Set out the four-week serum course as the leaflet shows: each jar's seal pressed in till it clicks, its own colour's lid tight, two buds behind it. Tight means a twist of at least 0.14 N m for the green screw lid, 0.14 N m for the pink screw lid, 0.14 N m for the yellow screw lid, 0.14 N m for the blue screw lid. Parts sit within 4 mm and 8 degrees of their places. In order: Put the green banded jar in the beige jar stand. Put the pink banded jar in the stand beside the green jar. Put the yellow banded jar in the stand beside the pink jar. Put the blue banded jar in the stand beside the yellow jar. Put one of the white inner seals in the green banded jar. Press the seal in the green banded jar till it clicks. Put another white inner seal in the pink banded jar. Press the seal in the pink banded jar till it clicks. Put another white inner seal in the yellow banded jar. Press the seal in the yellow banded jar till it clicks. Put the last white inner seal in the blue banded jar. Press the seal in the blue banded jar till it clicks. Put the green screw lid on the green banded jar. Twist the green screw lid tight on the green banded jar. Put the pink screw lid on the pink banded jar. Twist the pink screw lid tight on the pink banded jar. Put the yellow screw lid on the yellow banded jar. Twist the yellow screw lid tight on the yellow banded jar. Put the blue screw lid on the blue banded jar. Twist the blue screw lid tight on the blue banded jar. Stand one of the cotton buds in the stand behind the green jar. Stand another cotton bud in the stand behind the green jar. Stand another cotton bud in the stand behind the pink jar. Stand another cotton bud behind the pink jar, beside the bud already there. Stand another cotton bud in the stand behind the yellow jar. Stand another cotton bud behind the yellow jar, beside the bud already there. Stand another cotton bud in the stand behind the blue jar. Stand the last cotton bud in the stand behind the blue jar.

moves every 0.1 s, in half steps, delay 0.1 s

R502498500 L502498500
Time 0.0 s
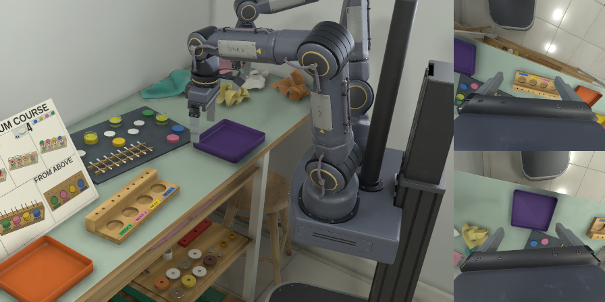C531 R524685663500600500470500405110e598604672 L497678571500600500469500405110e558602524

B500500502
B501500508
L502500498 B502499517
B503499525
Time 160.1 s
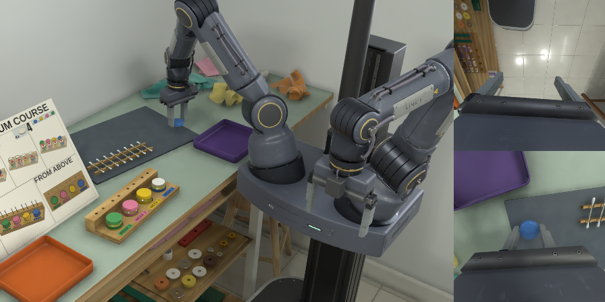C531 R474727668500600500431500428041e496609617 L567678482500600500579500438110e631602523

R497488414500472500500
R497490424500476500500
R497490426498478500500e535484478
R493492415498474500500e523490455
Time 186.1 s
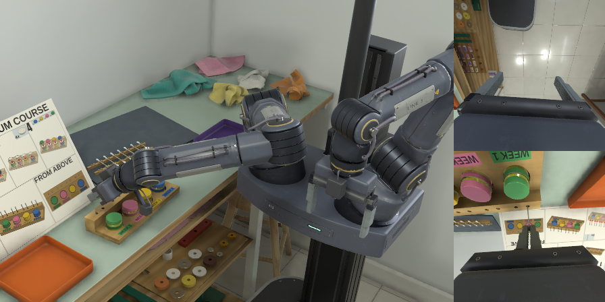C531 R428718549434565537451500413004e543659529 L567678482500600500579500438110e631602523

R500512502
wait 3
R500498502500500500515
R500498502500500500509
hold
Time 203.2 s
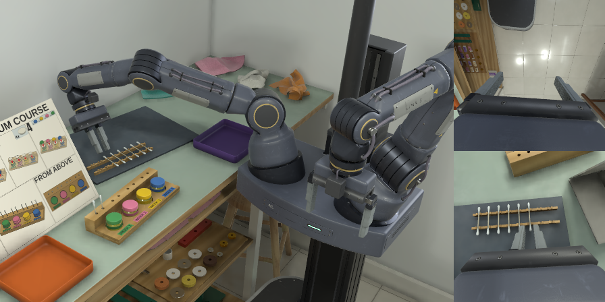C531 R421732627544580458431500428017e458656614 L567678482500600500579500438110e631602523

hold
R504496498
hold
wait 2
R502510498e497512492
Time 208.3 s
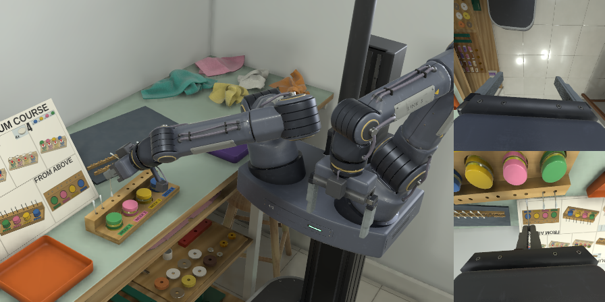C531 R436710563433564537452501412004e549646535 L567678482500600500579500438110e631602523

hold
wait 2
R500500502
R500502504
hold
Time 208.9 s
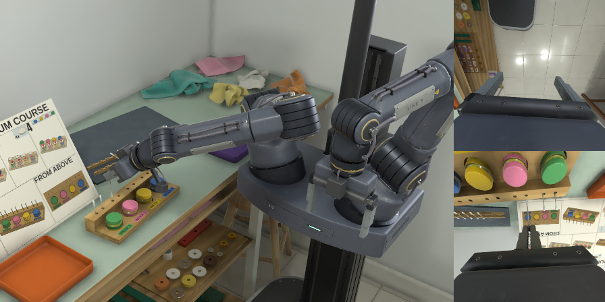C531 R436710563433565537452501412004e549646535 L567678482500600500579500438110e631602523

hold
hold
R500504502
R500510502
R500510502
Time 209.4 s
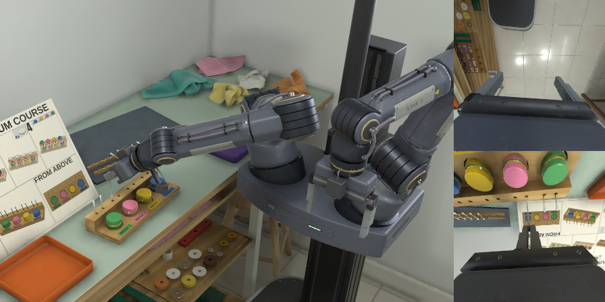C531 R436712563433565537452501412004e548646534 L567678482500600500579500438110e631602523

R500506502
R500506502
R500506502
R502506502
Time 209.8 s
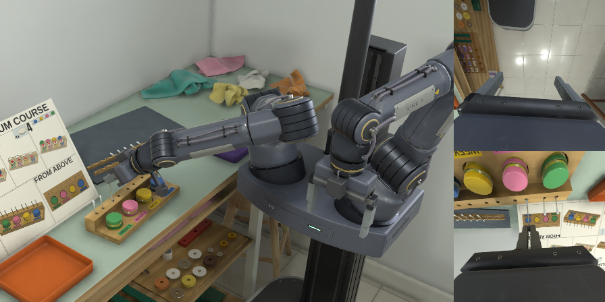C531 R436713563433565537452501412004e548647534 L567678482500600500579500438110e631602523

R502506502
hold
hold
hold
R500510504498500500500
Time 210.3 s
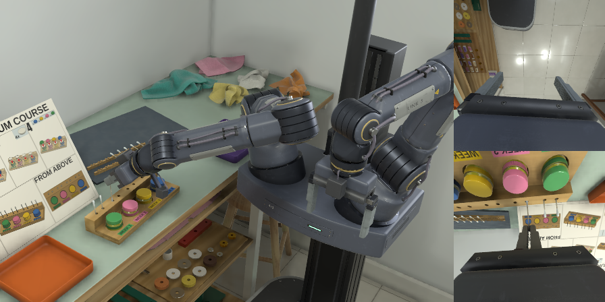C531 R436714563433565537452501412004e548648534 L567678482500600500579500438110e631602523

R500522506
R499528508498500500500
R500526506496500500500
R500522504
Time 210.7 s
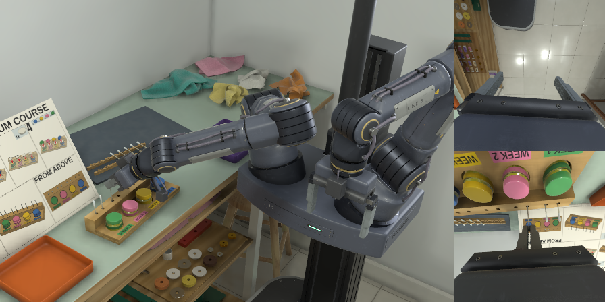C531 R436719564433565536452499412004e546649533 L567678482500600500579500438110e631602523

R500512502
hold
R500500500
hold
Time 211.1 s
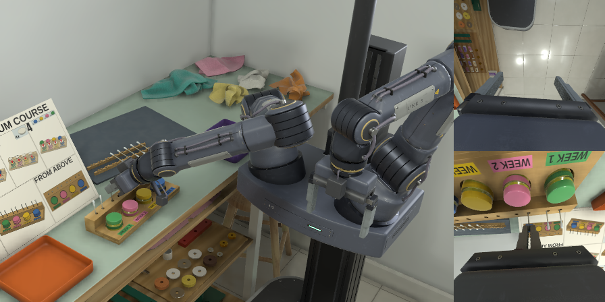C531 R436721564434566536452499412004e545649533 L567678482500600500579500438110e631602523

hold
R500498502500500500515
R500498502500500500509
hold
R502500502
hold
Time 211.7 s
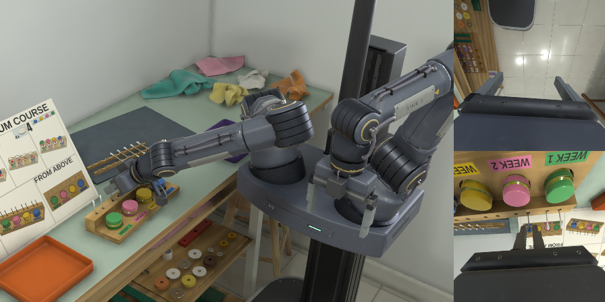C531 R436721564434566536452499412013e545650533 L567678482500600500579500438110e631602523

hold
R502498502
R508490499
R514482495
R523478491
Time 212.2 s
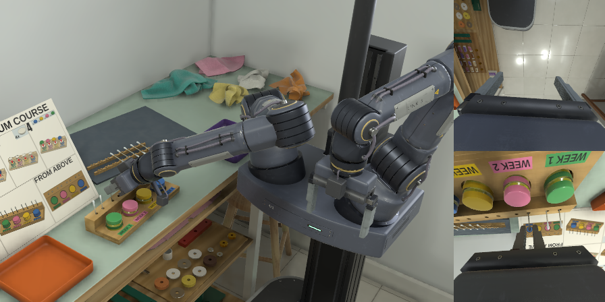C531 R437720563433566536452499412013e548649533 L567678482500600500579500438110e631602523

R522478493498500498504
R511488515493502490500
R496502538487504481500
R488510555482504475500
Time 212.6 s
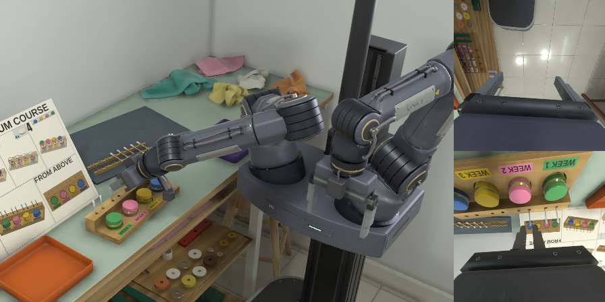C531 R441717564437570534451498413013e545640537 L567678482500600500579501438110e631602523

R486512561480504473500e400408562
R488512563480504471500e397418574
R488510561478504471500e400428584
R486508563478506469500e400440592
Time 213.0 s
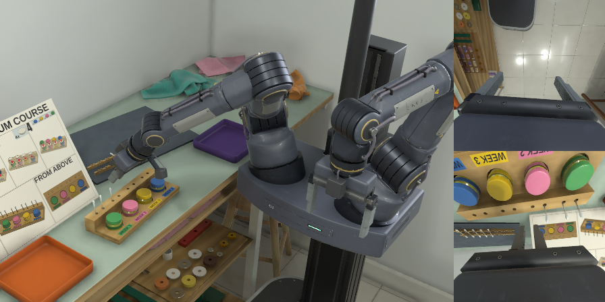C531 R438720575452584525448496415017e529625548 L567678482500600500579501438110e631602523

R486508561480506469500e406456590
R486508561478506471500e412470589
R486506559478504471500
R488504557478504471500
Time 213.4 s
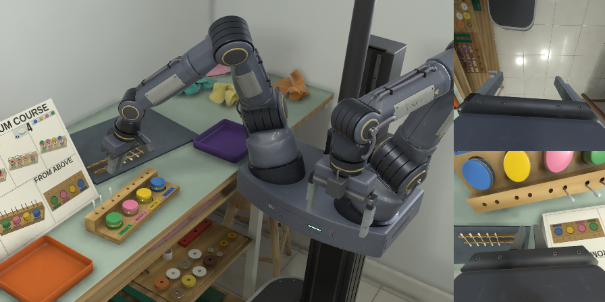C531 R435722590476597510443494418017e505614573 L567678482500600500579501438110e631603523

R490502556480506471500
R488502557480506471500
R488504561478504471500
R490504561478504471500
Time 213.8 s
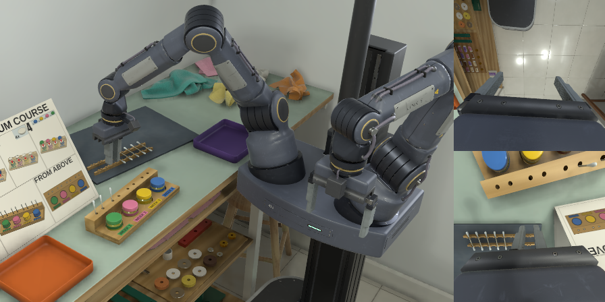C531 R432723601496600497439495421017e493616584 L567678482500600500579500438110e631603523

R490502563478506471500
R490504561480506471500
R488504563480506471500
R488502561480504471500
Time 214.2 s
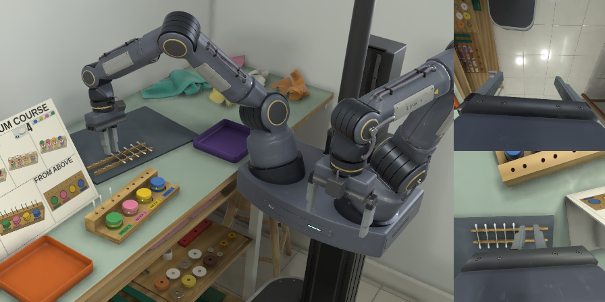C531 R429724616520595478435497424017e474629598 L567678482500600500579500438110e631603523

R490500561478504471500
R492504558478506471500
R495510550480506473500
R498524534487504483500
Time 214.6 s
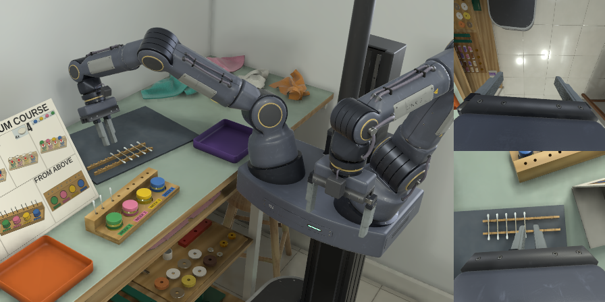C531 R427724627537586464432499427017e465641609 L567678482500600500579500438110e631603523

R501536520494502494500
R503530508
R504518502500500500500
R502508500
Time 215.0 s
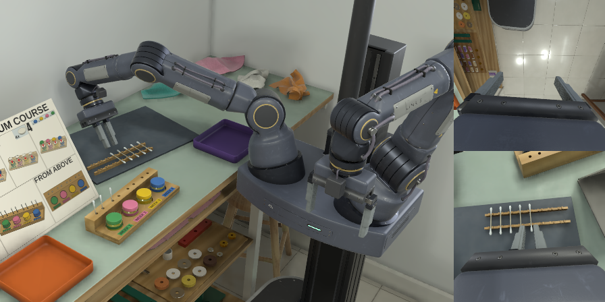C531 R427731633543580458431500428017e460652616 L567678482500600500579500438110e631603523

hold
hold
hold
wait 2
R504496498
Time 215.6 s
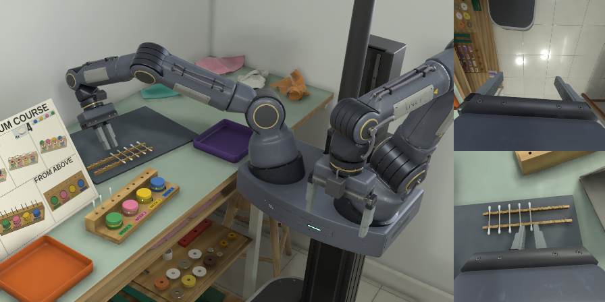C531 R426732633543580458431500428017e459653616 L567678482500600500579500438110e631603523

hold
hold
hold
R502510496
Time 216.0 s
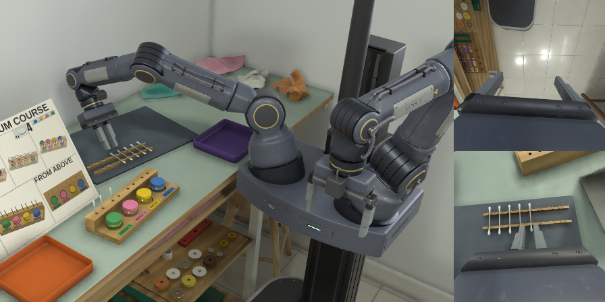C531 R427732632543580458431500428017e460652616 L567678482500600500579500438110e631603523

R501520492e493518492
R501522492
R502516494
R504512500
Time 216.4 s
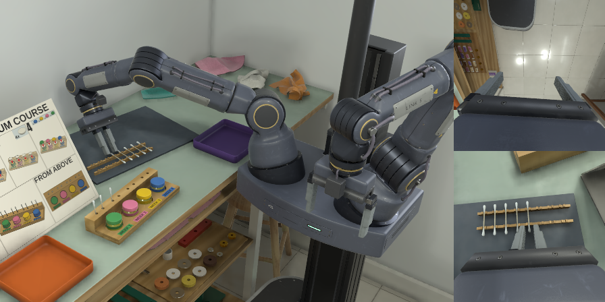C531 R426736631543580458431500428017e458655614 L566678482500600500579500438110e631603523

R502506502
R502504502
R502502502
hold
R502502502500500500483
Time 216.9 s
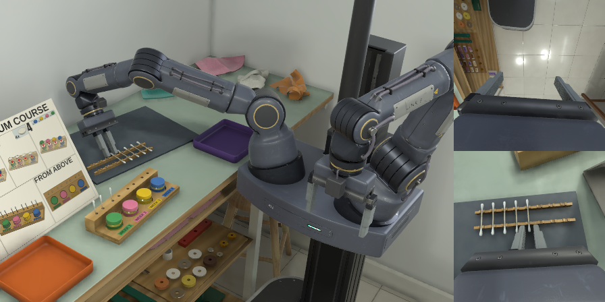C531 R426737631543580458431500428017e458656615 L567678482500600500579500438110e631603523

hold
hold
hold
hold
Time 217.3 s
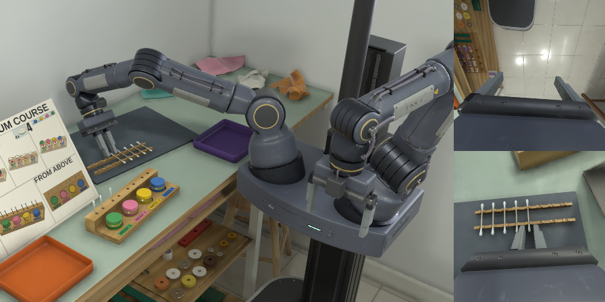C531 R426737631544580458431500428005e458657615 L567678482500600500579500438110e631603523

R504502500
hold
hold
R502490500
R502466498
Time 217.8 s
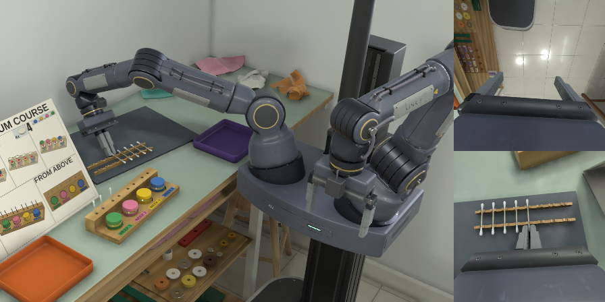C531 R426737631544580458431500428004e458656615 L566678482500600500579500438110e631603523

R502438494
R505418486
R507424480504498504500
R510446475511496515500
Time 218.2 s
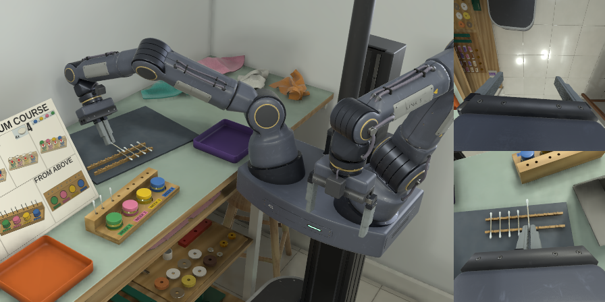C531 R427724629543580459431500428004e461649614 L567678482500600500579500438110e631603523

R512468469517496523500
R513480461520496527500e552424441
R515484455520494529500e560426442
R515484451520494529500
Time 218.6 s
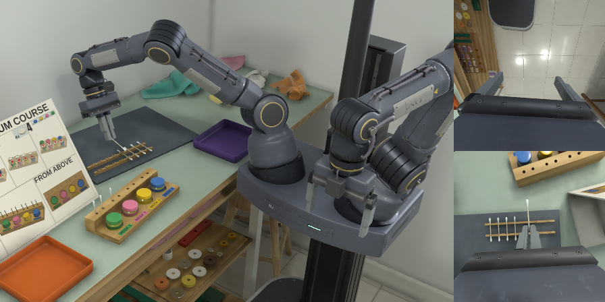C531 R429718621529591471433497426004e470632604 L567678482500600500579500438110e631603523

R515484453520496529500
R513488453522496529500
R513490451522494529500
R513488451522494527500
